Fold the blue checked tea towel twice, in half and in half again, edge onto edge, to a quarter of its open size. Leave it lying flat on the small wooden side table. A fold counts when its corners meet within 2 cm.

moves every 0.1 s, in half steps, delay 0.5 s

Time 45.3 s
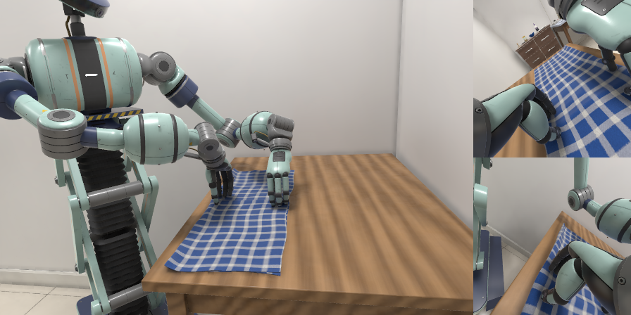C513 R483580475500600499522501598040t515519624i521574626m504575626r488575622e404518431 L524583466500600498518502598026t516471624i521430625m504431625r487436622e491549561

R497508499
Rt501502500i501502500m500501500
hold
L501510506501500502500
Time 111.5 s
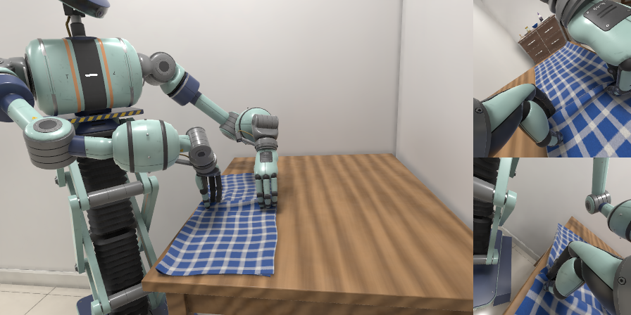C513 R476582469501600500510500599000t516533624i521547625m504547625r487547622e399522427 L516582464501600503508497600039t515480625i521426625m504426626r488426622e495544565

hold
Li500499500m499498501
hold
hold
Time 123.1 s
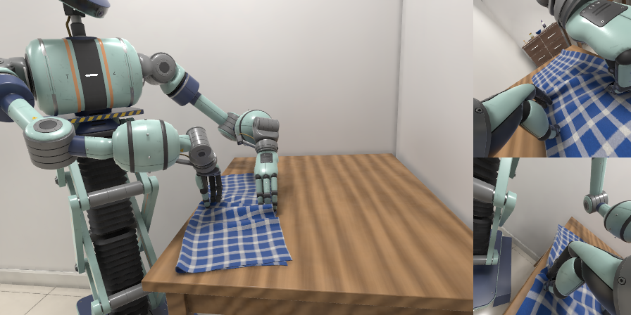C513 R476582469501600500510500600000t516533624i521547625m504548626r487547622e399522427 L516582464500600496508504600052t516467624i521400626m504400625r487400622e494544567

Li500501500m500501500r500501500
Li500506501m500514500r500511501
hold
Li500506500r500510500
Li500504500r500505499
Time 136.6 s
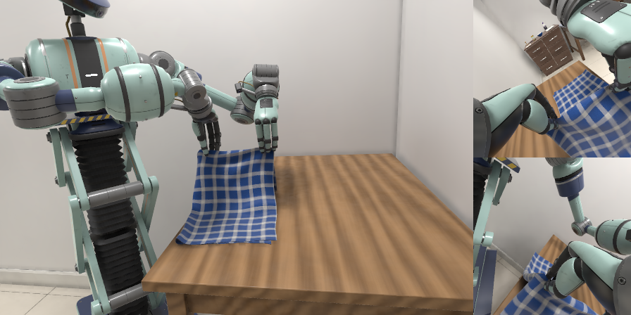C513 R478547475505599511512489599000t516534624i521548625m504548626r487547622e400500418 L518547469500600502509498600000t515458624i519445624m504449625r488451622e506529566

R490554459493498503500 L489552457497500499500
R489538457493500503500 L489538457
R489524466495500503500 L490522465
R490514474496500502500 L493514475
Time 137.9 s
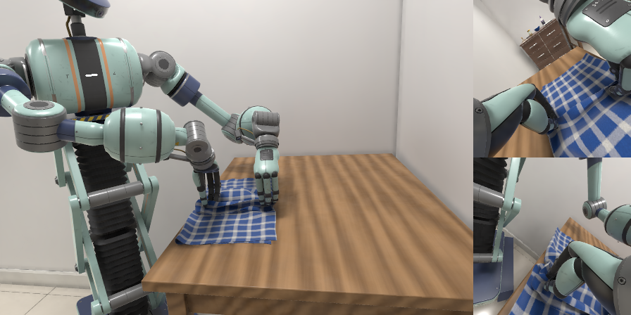C513 R475577460500600500510500599000t516534624i521548625m504548626r487547622e398512421 L515577453500600501508499600000t515458624i519445624m504449625r488451622e497544555

Rt499483501i498520499m500515499 Lm500486500r501489499
Rt500493500i499508499m500504498r501506499 Lt500508500i500495500
Ri500503500 Li500499500m500496500
Rr500503500
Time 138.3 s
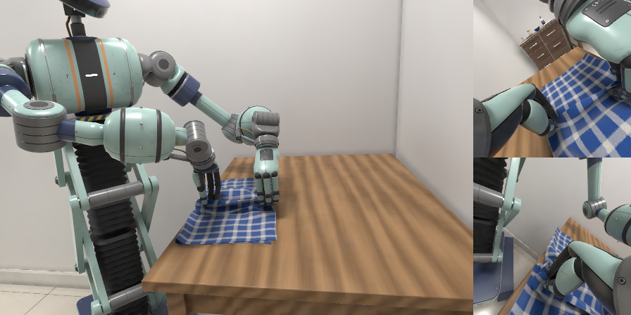C513 R475577460500600500510500599003t517536623i523552625m505556625r486558623e398512421 L515577453500600501508499600000t516457623i520442624m504443624r487441623e497544555

Rt500501500 Li500501500
Ri500499500
hold
hold
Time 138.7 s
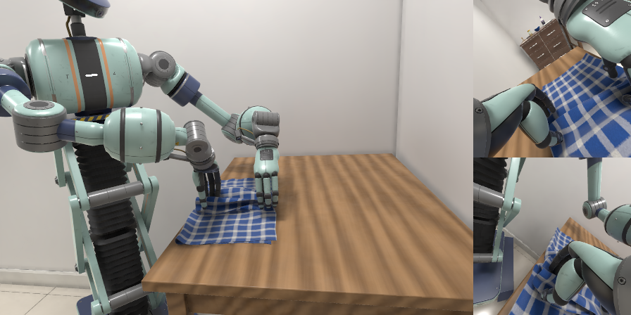C513 R475577460500600500510500599041t515519624i520575625m504574625r487573621e398512421 L515577453500600501508499600040t515481624i521425625m504426625r488426622e497544556

Le487518473
Le472536462
Le461544454
R498498501 L498498501e457542449
Le457538445
Le457536445
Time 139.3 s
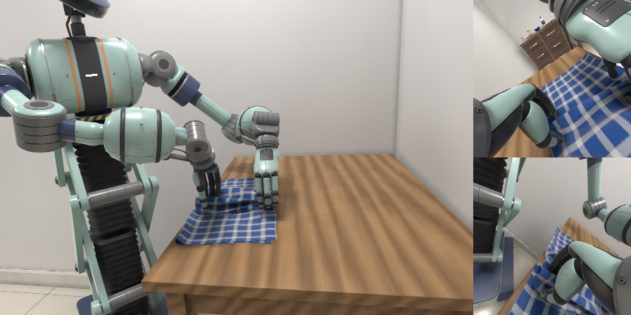C513 R475577460500600500510500599039t515520625i521574626m504574625r487574622e398512421 L515577453500600501508499600040t515481624i521426625m504426625r488426622e497544556

Le459532444
Le465522448
hold
L499498503
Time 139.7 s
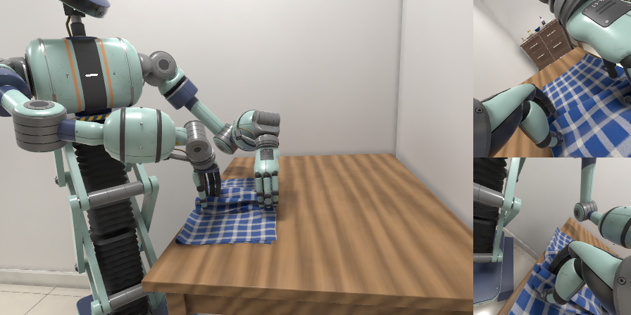C513 R475577460500600500510500599039t515520625i521574626m504574625r487574622e398512421 L515577453500600500508500600040t515481624i521426625m504426625r488426622e490552550

hold
hold
hold
R496490502500506500500 L499490503
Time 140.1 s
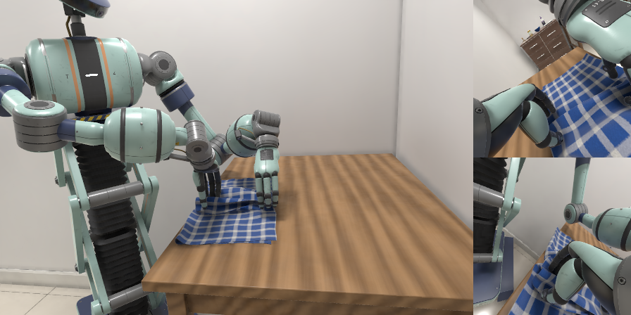C513 R475577460500600500510500599039t515520625i521574626m504574625r487574622e399512421 L515577453500600501508500600040t515481624i521426625m504426625r488425622e480560542

R498480501500516500500 L498484505
R501472497498524501500e490508492 L498478510
R505470496498528501500 L496476515
R507472492500530500500 L496476524498500501500
R512470488500532500500 L495476533
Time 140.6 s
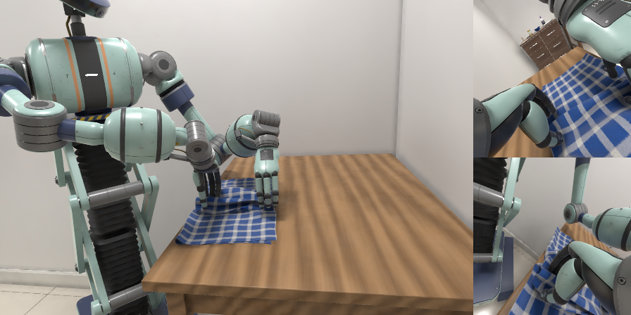C513 R475577460500600500510500599039t515520625i521574626m504574625r487574622e399512421 L515577453500600501508499600040t515481624i521426625m504426625r488425622e479560541

R517472484500536500500 L495478542
R519476480498536501500 L495480546
R520480477498536501500 L494482549e499498516
R522484477499536498500 L493486556e496498520
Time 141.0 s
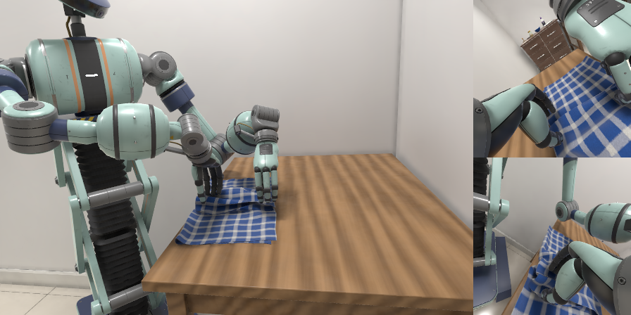C513 R476572459499600500526500597039t515520625i521574626m504574625r487574622e395511417 L515573455500600501508499600040t515481624i521426625m504426625r488425622e481560542

R523486474499536498500 L492490559500502500500e496498526
R525490473500534500500 L493492561e496498530
R528494470498536501500 L493494565e493498532
R529498471498536501500 L493498565
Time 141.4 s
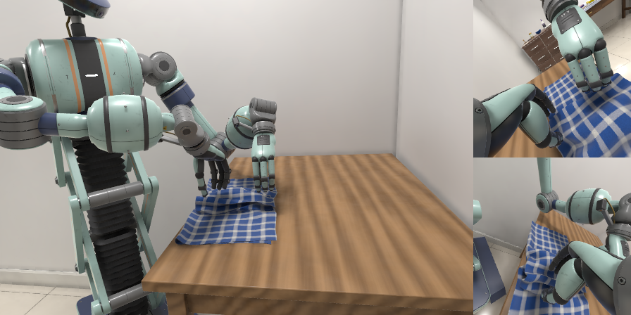C513 R480567455499600500550500587039t515520625i521574626m504574625r487574622e393508414 L514569463500600500508500600040t515481624i521426625m504426625r488425622e481559548

R527500472500536500500 L493502565
R525504473499534498500 L493502565
R527506472497536499500 L493506565
R525508473498536501500e518518520 L491510561501502502500
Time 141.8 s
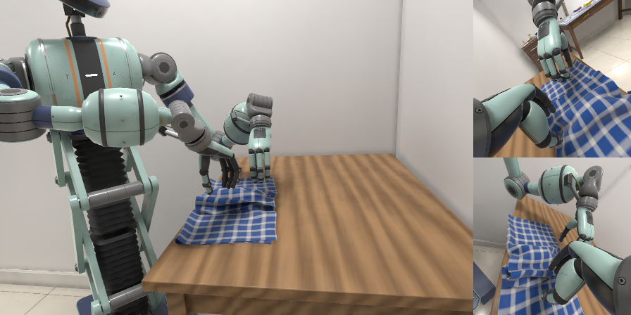C513 R486564449499600501571500570039t515520625i521574626m504574625r487574622e392504413 L513566475500600500509500600040t515481624i521426625m504426625r488425622e478560557

R523514474498534501500e517530523 L493512556
R520518477498534501500e518532525 L494514553
R519520480497536499500e518526525 L494518549
R516522482497536499500 L494520545
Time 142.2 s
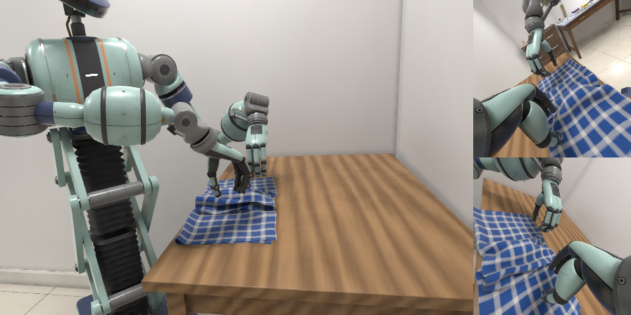C513 R492564442498600501587501549039t515520625i521574626m504574625r487574622e394502413 L511566489500600499509500600040t515481624i521426625m504426625r488425622e472560568

R514526487499534498500e519526527 L495524537
R510528489500534500500e518536529 L494528529
R506528493498532501500e515532528 L496526520500502500500
R502522499497526499500 L498522514
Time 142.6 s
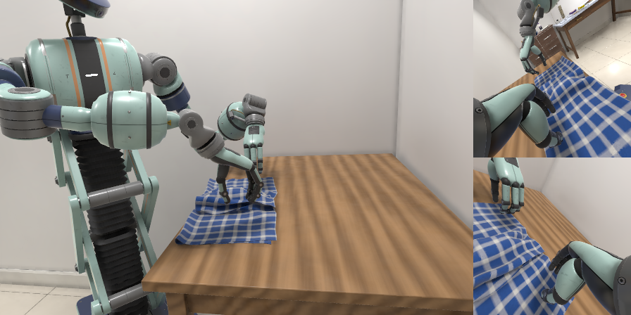C513 R498568436497600500597502524039t515520625i521574626m504574625r487574622e396505416 L510569501500600500510500600040t515481624i521426625m504426625r488426622e465559577

R498518501497520499500 L499518507
R498514501498514501500 L498514505
hold
R495500504500502500500 L499502503
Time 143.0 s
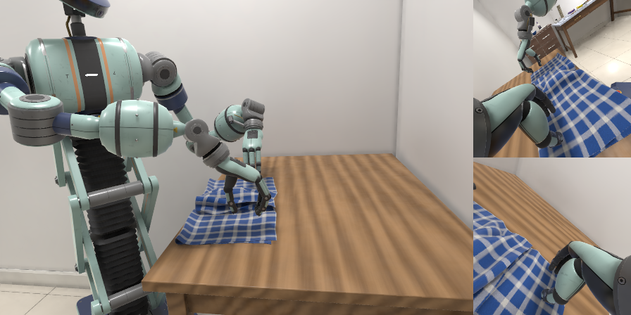C513 R502574432497600501600503498039t515520625i521574626m504574625r487574622e399509420 L508574509500600500510500600040t515481624i521426625m504426625r488425622e458559583

R495498504
hold
R497500503
R495506504 L498506501
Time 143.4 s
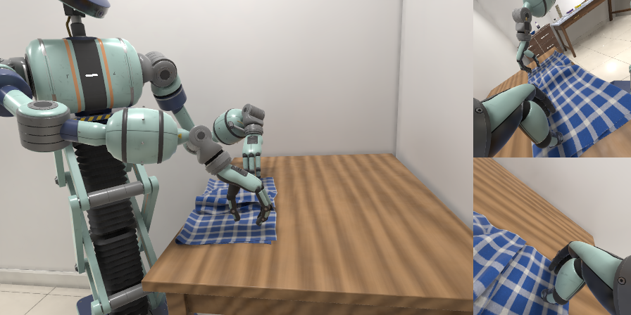C513 R503578431497600500598503482039t515520625i521574626m504574625r487574622e400512422 L508579511500600500510500599040t515481624i521426625m504426625r488425622e455559584

R495514503 L498514501
R496514502 L499516503
R497510503 L499512503
R495506504 L499508503
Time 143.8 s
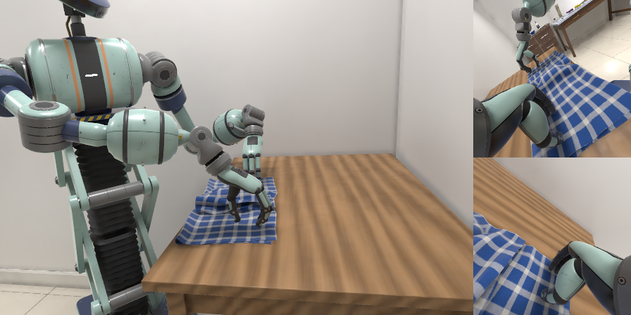C513 R503579431497600500598503481039t515520625i521574626m504574625r487574622e400512423 L508579511500600500510500599040t515481624i521426625m504426625r488425622e455559584

R495504503 L498504501
R495506503 L498506501t500499500m500499500r500501500
R494506501 L499506503t501494499i500503500m500501500r500504500
R491504491 L502506510t501488498i500505499m500502500r500505500
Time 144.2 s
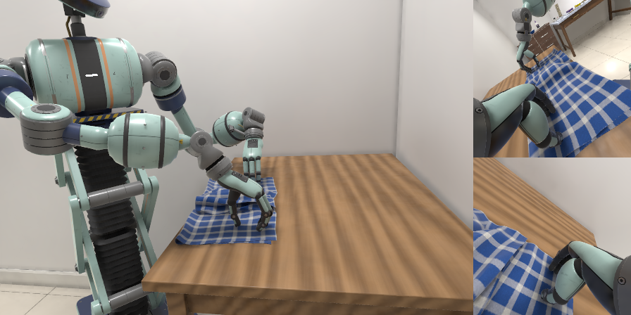C513 R503582431497600500598503481039t515520625i521574626m504574625r487574622e400514423 L508582511500600500510500599040t515481624i521426625m504426625r488425622e454560584

R491506480 L506506517t501485498i500507499m500503500
R489506467i500501500m500500501 L511504524500502500500t500490499m500503500r500502500
R487506462499502503500 L513504527t500498500r500503500
R485504454 L515506533501502502500t500502501m500502501r500504500
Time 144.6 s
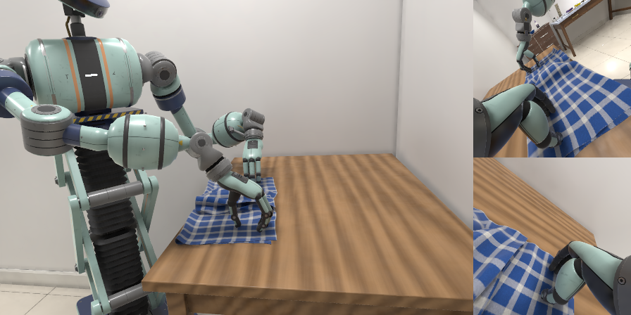C513 R503582431498600500598502481039t515520625i521574625m504574625r487574622e400514424 L508583511500600500510500599040t515481624i521427625m504426624r488426622e454560584

R484504450 L517506536503504501500t500504502i500501501
R482504447501502502500 L518506538t500505502r500502500
R485504448501504502500m499502500 L518506538500502500500r500502500
R485504448 L517506536500502500500t499503500i500502500m500501500r500503500
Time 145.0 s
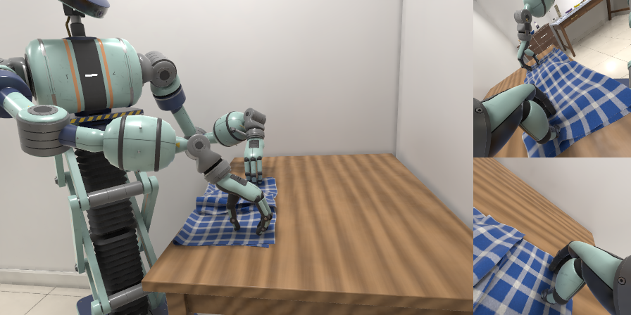C513 R503582427498600500598502481039t515520625i521573625m504573625r487574622e399514423 L510583514500600499511501599022t516467622i521432624m504429624r488431622e453559585

R484504450 L515506533503502501500
R484504455m500502501 L513506527503502501500
R485504458499502503500 L511506524t500502501
R485504463 L506506517t500502501
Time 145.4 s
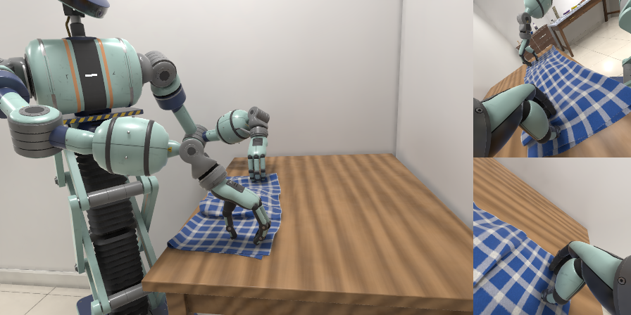C513 R501582416498600500598502480039t515520625i521574625m504573625r487574622e397514420 L513583521500600499513501599024t516470624i521431625m504431625r488434622e454557588

R486506469m500502501 L503506512
R486504475501502502500
R486504480
R487504486 Li500501500
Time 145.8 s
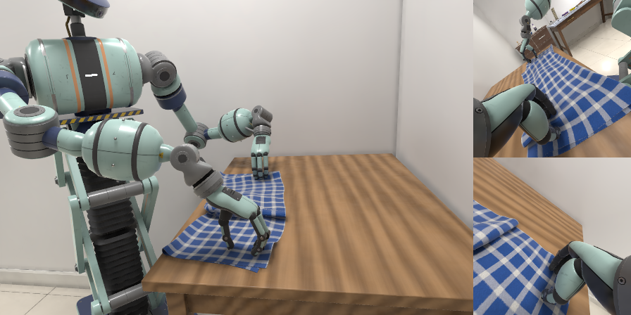C513 R499582405498600500598502479039t515520625i521574625m504574625r487574622e395514419 L516583527500600499515501599024t515471623i521432625m504431625r488437622e455555590

R487504491
hold
hold
Ri500500501
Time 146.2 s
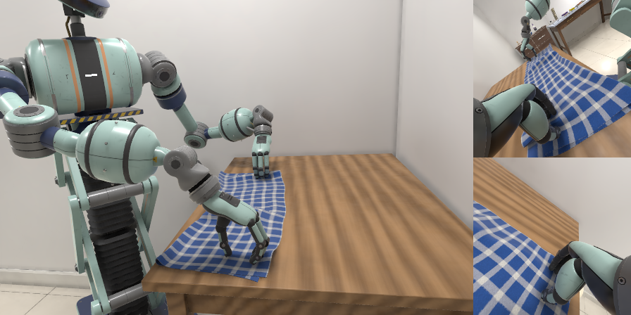C513 R498582399498600501598502478039t515520625i521574625m504574625r487574622e396514419 L517582528500600499515501599024t515471624i521432625m504431625r488437622e455555591

hold
Lt499511500
Ri499500500 Lt498518500
hold
